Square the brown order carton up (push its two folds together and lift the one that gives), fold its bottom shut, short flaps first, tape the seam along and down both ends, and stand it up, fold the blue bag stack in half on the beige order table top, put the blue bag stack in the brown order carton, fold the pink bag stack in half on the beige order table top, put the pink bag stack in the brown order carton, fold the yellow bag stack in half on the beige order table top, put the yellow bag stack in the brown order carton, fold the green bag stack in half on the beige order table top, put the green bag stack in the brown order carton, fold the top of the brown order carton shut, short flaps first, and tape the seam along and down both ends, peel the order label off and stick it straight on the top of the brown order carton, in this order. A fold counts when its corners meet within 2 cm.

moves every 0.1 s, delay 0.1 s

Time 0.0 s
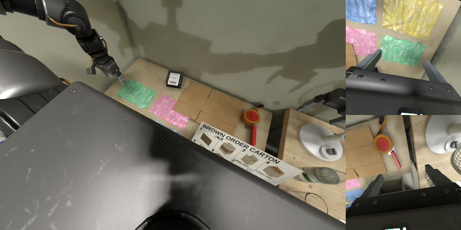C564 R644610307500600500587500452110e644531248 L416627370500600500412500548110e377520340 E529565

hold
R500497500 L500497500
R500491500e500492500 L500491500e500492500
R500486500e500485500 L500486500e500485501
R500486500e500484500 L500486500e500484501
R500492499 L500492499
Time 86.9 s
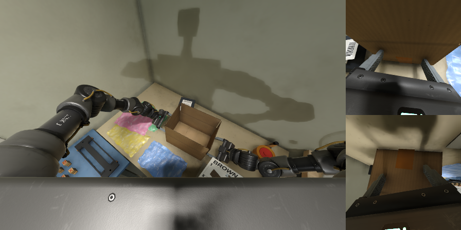C555 R556677319445562555453531418100e640591279 L495677354575563481453531417100e415585330 E500556

R501502499 L500504499
R506502496 L494503502
R514499492 L487500506499500501500
R524488486 L475489509498495503500
R529476482 L467480507495490506500
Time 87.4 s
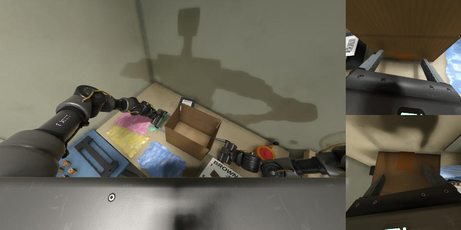C555 R561676315444562555453531417100e643588274 L490677355575563481454529416100e412583329 E500556

R529464482 L464474502493485509500
R524457485 L468473494491482511460
R522454489498502502500 L475475485489479512460e462470494
R521455493495505505460 L483479477489478513460e467475492
R520459500487513510460 L492485469489479513500
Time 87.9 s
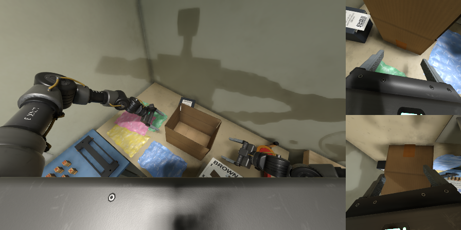C555 R574655309445563555449527418100e654567258 L476664351566575493481508402084e393568327 E500556

R517463507479521516460 L499488463489479514466
R514468515472527522460 L504492458489479514500
R512474518469531524460 L508495456490480513500
R510480518468533524460 L509497455490480513500
R508484515467535524460 L509497454490480513500e527494513
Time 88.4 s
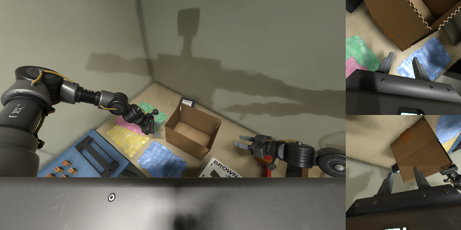C555 R581640315446568550418470452037e657554248 L477660330548588499518489402050e392563328 E500556

R507487511467536524463 L509496453490480513500
R506489508467536522500 L510497453490480513500
R505491507468536521500 L512499454491480513500
R504491507468536521500 L514502456491481512500
R504492507468537521500 L518507458492483511500e567506509
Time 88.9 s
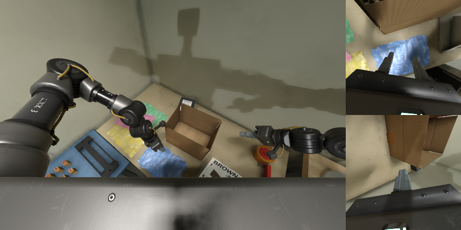C555 R584634320448574542433434534000e657552249 L483659306528596498554482418050e416563336 E500556

R504493507468538519500 L521512461494485509500e569509504
R503493505468538518500 L525517464495486508500e569515497
R503492505468539518500 L527520466496487507500e564520492
R503493505469540517500 L529522470497489506500e552531486
R503494505469540516500 L529523471498490506500e543540481
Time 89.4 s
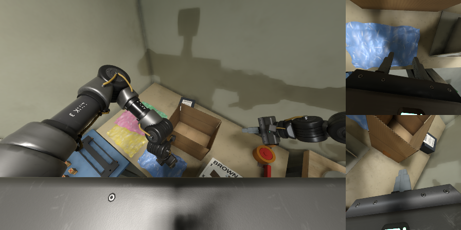C555 R586630323449579535499459591000e656552253 L496668288516599495574484435050e448572334 E500556

R502494505469540515500 L529524471498490506500e536547476
R501494504471537514500 L527521474498491505500e533538476
R501496502481524509500 L518514483499494503500
R501498501492511504500
hold
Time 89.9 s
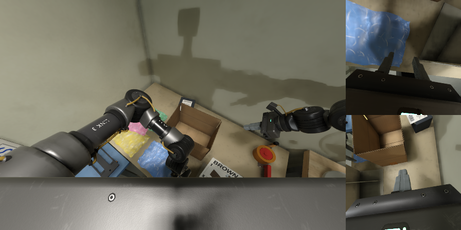C555 R587628325450582528550500587000e656552257 L507676278509599493583488445050e461587325 E500556

hold
hold
hold
hold
R499500499 L499500501
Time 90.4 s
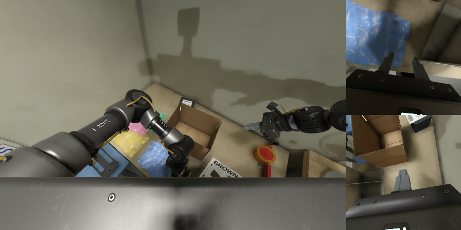C555 R587628325450582529550500587000e656552256 L507676278510599493583488445050e462587325 E500556

hold
hold
hold
hold
L502516499504500505500e511518486
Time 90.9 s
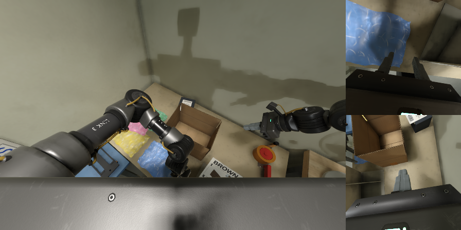C555 R586628324450582529550500587000e656552256 L507676278510599493583488445050e461586326 E500556

L503532497507499510500e523530475
R500500500 L502537496505499508500
L501532498e502525483
L500524500e492522489
L498517500e491518491
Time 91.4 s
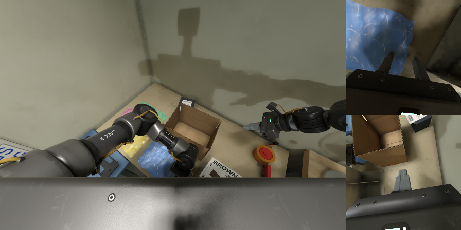C555 R586628325450582529550500587000e656552257 L507692278500600500584500445050e465600316 E500556

L498509501e494510495
L500503500
hold
L501501499500500500460
L500501500500500500460
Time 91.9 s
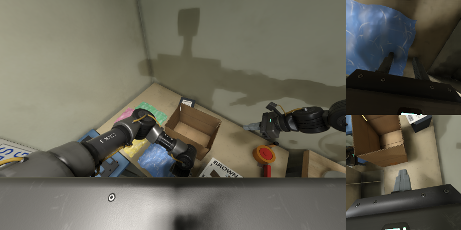C555 R586628325450582529550500587000e656552257 L507694278500600500584500445050e464603315 E500556

L500501500500500500460
L500501500500500500460
L500501499500500499490
L500501499499500499493
hold
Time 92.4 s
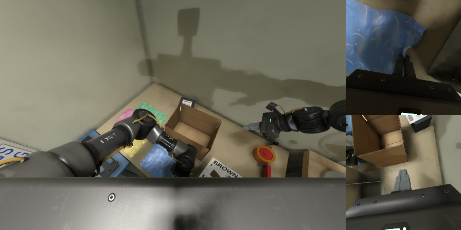C555 R586628325450582529550500587000e656552257 L507694278500600500583500445017e464603315 E500556

L500501500500500500491
L499501500500500500492
L500501500
hold
hold
hold
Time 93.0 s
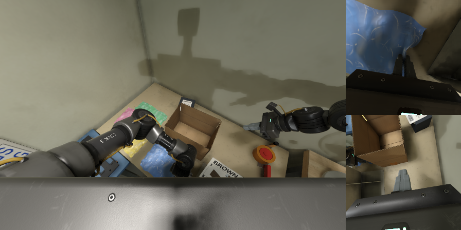C555 R586628325450582529550500587000e656552257 L507694278500600500583500445007e464603315 E500556

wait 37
L498499501
L491487506
L482475512499500499500
L475469516498500497500
L472471517497500496500
L471472518497500495500
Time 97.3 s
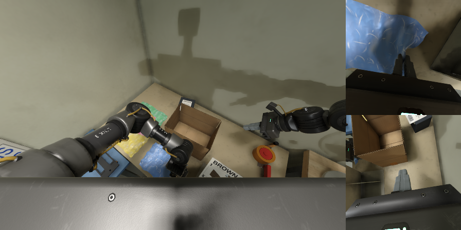C555 R586628324450582529550500587000e656552257 L499684283503600498583497445007e452595324 E500556

L472473519496500495500
L472473519496500494500
L474475517496500495500
L483484511
L493493504499500499500
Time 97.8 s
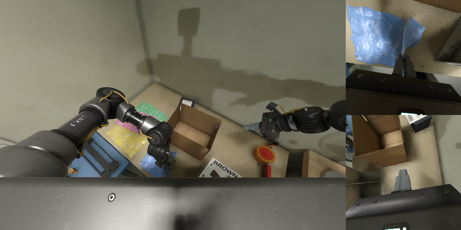C555 R586628324450582529550500587000e656552257 L486671292512599493583486445007e429585331 E500556

hold
hold
hold
hold
hold
